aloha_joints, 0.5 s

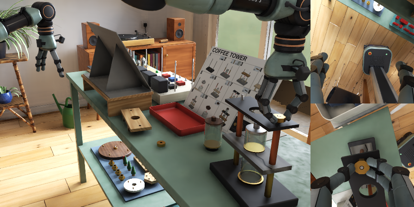R joints 6 62 60 63 -81 -164, 382 -686 245, 0 0 -100, -73 68 0, 19, tips 0 -21 145, 12 16 146, -12 14 146. L joints -4 0 111 0 -106 90, 390 238 193, 0 0 -100, 0 -100 0, 126, tips 0 75 145, 12 -74 147, -12 -74 147. Torso joints 941. Base. Camera -308 -890 525, 72 59 -36, 63 -77 0
[-0.073, 0.008, 1.929, 0.008, -1.857, 1.573, 1.00, 0.000, 0.075, 0.145, 0.012, -0.074, 0.147, -0.012, -0.074, 0.147, 0.096, 1.082, 1.042, 1.095, -1.415, -2.855, 0.15, 0.000, -0.021, 0.145, 0.012, 0.016, 0.146, -0.012, 0.014, 0.146, 0.941, 0.000, 0.000, 0.000]

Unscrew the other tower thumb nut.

[-0.072, 0.007, 1.928, 0.006, -1.857, 1.573, 1.00, 0.000, 0.075, 0.145, 0.012, -0.074, 0.147, -0.012, -0.074, 0.147, 0.101, 1.082, 1.035, 1.096, -1.422, -2.863, 0.22, 0.000, -0.026, 0.146, 0.012, 0.021, 0.146, -0.012, 0.019, 0.147, 0.941, 0.000, 0.000, 0.000]
